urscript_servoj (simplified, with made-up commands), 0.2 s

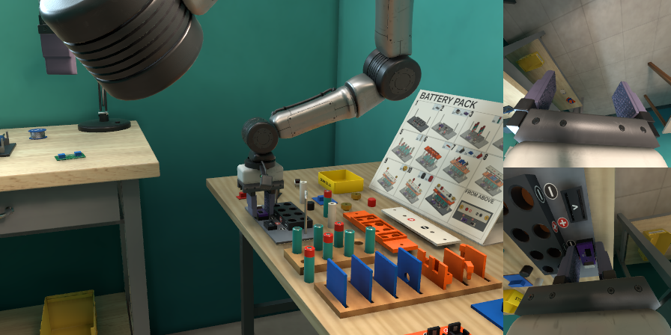R joints -8 24 -26 90 19 -72 84, 297 -263 32, 0 0 -100, 86 50 0, 28. L joints 38 35 -43 117 56 -115 57, 442 193 394, 0 0 -100, 0 100 0, 94. Torso joints 582. Base. Camera 56 836 439, 22 -94 -26, -97 -23 -1
right: servoj([-0.1398, 0.4252, -0.4458, 1.5654, 0.3293, -1.2638, 1.4677])
right: rq_move(178)
left: servoj([0.6716, 0.6132, -0.7515, 2.0484, 0.9844, -2.0098, 0.9975])
left: rq_move(0)
set_torso([0.582])
set_base([0.000, 0.000, 0.0000])

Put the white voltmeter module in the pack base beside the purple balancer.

right: servoj([-0.1445, 0.4312, -0.4424, 1.5886, 0.3311, -1.2802, 1.4723])
